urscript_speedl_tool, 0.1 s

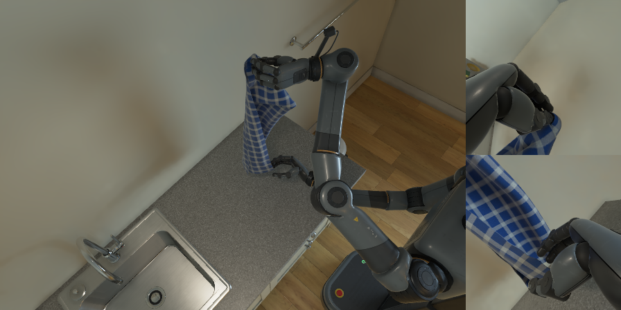R 46 1168 612, -99 6 -10, -10 0 100, 36, tips 17 20 124, 26 73 125, 6 73 125, -15 73 121. L -1 624 648, -84 10 53, 54 15 83, 0, tips 15 -39 123, 24 -52 125, 6 -50 125, -13 -47 121. Camera 2276, -9 86 50, 99 11 0

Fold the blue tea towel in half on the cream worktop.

speedl(in_tool([0.007, 0.000, 0.104, 0.00, 0.00, 0.00]), a=5) # right
rq_move(160) # right
set_thumb([0.000, 0.000, 0.000]) # right
set_index([0.000, 0.000, 0.000]) # right
set_middle([0.000, 0.000, 0.000]) # right
set_ring([0.000, 0.000, 0.000]) # right
speedl(in_tool([0.000, -0.001, 0.000, 0.00, 0.00, 0.00]), a=5) # left
rq_move(254) # left
set_thumb([0.000, 0.000, 0.000]) # left
set_index([0.000, 0.000, 0.000]) # left
set_middle([0.000, 0.000, 0.000]) # left
set_ring([0.000, 0.000, 0.000]) # left
